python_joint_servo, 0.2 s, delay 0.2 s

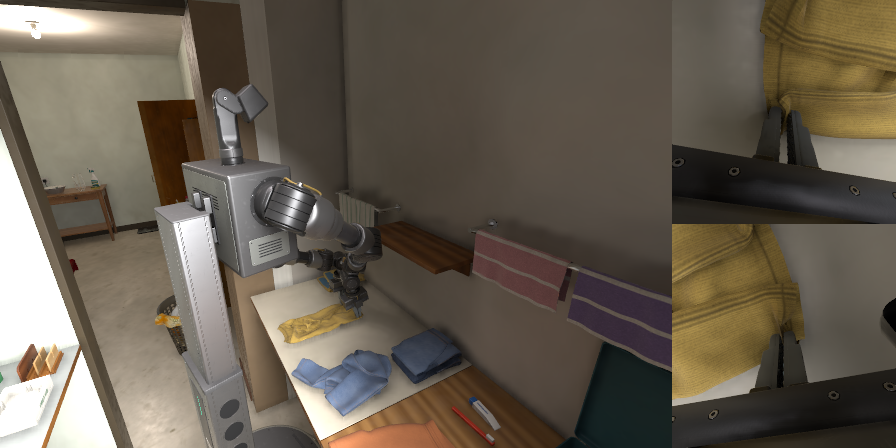R joints 59 -5 -120 53 -40 -22 75, 512 -4 23, 25 8 -96, 94 -26 23, 3. L joints 25 -6 -13 51 -8 -76 -82, 537 120 18, 0 -4 -100, -97 24 -1, 9. Torso joints 931. Base. Camera -330 -919 874, 60 73 -33, 76 -64 -5
right.servo_j([1.022, -0.089, -2.091, 0.932, -0.691, -0.378, 1.301])
right.gripper.move(0.003)
left.servo_j([0.436, -0.110, -0.223, 0.885, -0.142, -1.322, -1.426])
left.gripper.move(0.009)
torso.move(0.931)
base.move(0.000, 0.000, 0.000)

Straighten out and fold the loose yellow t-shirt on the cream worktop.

right.gripper.move(0.006)
left.servo_j([0.418, -0.107, -0.225, 0.911, -0.144, -1.330, -1.423])
left.gripper.move(0.006)
